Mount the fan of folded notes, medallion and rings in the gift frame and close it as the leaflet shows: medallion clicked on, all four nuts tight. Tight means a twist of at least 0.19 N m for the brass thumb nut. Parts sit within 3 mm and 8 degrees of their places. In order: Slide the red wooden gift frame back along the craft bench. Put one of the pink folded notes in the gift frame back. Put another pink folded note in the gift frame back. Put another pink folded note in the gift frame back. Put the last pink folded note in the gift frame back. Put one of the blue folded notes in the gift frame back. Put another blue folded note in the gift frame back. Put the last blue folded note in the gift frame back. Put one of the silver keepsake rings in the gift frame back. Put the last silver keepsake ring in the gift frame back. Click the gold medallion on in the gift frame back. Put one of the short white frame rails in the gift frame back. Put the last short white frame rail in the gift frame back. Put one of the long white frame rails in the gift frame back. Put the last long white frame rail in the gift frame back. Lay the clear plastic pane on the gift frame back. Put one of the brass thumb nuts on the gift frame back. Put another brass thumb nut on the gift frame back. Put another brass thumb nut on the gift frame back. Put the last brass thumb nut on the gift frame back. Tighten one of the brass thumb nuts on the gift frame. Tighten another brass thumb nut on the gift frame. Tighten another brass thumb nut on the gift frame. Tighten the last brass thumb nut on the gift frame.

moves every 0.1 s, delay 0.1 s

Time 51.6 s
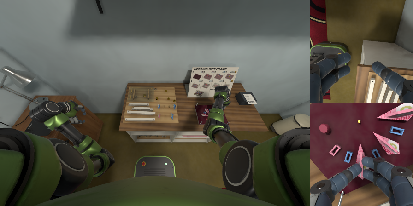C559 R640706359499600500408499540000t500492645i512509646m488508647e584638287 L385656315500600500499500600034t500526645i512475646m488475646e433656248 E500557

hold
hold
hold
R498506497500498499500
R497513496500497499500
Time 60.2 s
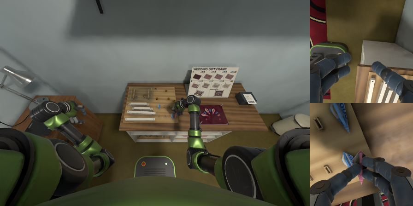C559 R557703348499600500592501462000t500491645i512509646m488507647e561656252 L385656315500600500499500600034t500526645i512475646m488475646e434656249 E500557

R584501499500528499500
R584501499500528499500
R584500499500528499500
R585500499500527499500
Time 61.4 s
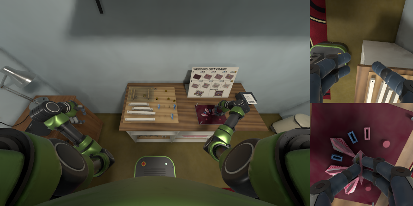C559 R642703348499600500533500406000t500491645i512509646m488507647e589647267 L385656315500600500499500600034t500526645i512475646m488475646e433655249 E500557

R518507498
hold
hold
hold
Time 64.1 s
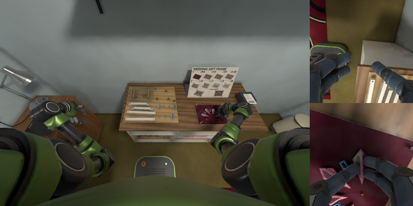C559 R649712349500600500537500407007t500487645i512512646m488511647e593644270 L385656315500600500499500600034t500526645i512475646m488475646e433656249 E500557

Rm500502500
R499496499
R499487499t500499501
R496478499
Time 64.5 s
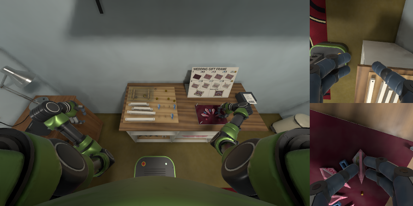C559 R649711349500600500537500407009t500486645i512512646m488513647e593644269 L385656315500600500499500600034t500526645i512475646m488475646e433656248 E500557

R484476502500497499500
R467480506500492500500
R446488512500485500500
R429495516500478500500
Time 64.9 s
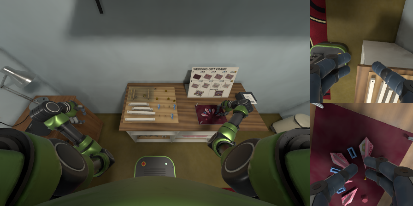C559 R639704351501600500545500411010t500486646i512512646m488513647e588647268 L385656315500600500499500600034t500526645i512475646m488475646e433656249 E500557

R419499518500472500500
R415500519500467500500
R414500518500465501500
R414500519500463501500
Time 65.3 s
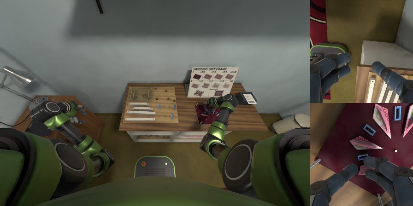C559 R611703358501600500574499433010t500486646i512512646m488513647e578650268 L385656315500600500499500600034t500526645i512475646m488475646e434656248 E500557

R414501519500463501500
R414500519500463501500
R414500519500465501500
R415500518500467501500
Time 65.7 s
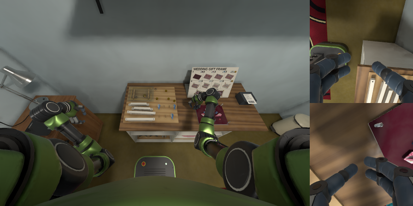C559 R581703365501600500596499471010t500486646i512512646m488513647e570649273 L385656315500600500499500600034t500526645i512475646m488475646e433656248 E500557

R418500518500473501500
R424501517500479501500
R441505512500487501500
R460508507
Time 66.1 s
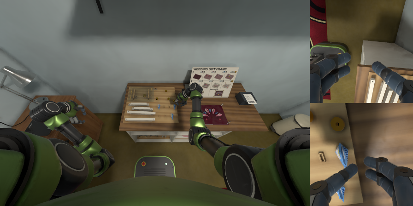C559 R554704371501600500600499499010t500486646i512512646m488513647e563646281 L385656315500600500499500600034t500526645i512475646m488475646e434656248 E500557

R480507503
R492504500
hold
hold
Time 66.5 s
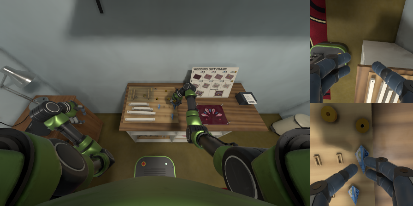C559 R549706372500600500600500500010t500486646i512512646m488513647e561646282 L385656315500600500499500600034t500526645i512475646m488475646e434656248 E500557

hold
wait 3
R502501498
hold
hold
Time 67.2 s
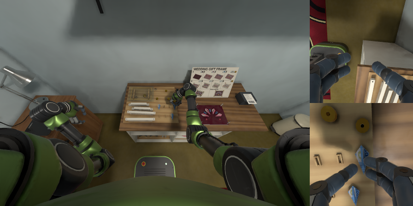C559 R549706372500600500600500500010t500486646i512512646m488513647e561646282 L385656315500600500499500600034t500526645i512475646m488475646e434656248 E500557

hold
R501509499
R501517499
R502521499
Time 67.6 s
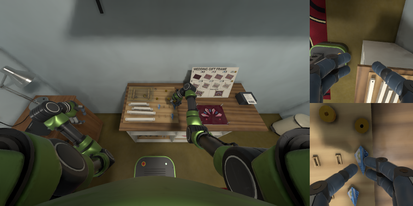C559 R549707372500600500600500500010t500486646i512512646m488513647e561646282 L385656315500600500499500600034t500526645i512475646m488475646e434656248 E500557

R501518499
R501511498
hold
hold
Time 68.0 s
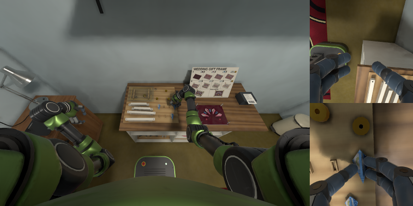C559 R550713372500600500600500500010t500486646i512512646m488513647e561645283 L385656315500600500499500600034t500526645i512475646m488475646e434656248 E500557

hold
hold
Rt500506500i500496500m500495500
hold
Rt500506500i500496500m500495500
